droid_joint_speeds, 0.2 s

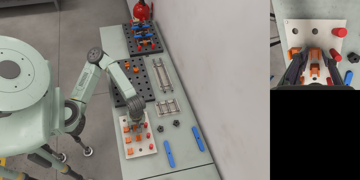R joints -63 108 69 132 63 92 17, 545 -49 48, 0 0 -100, 100 0 0, 41. Torso joints 581. Base. Camera 462 -431 1006, 11 54 -84, 98 -20 0

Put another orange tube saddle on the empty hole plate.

[0.00, 0.00, 0.00, 0.00, 0.00, 0.00, 0.00, 0.99, 0.000, 0.000, 0.000, 0.00]
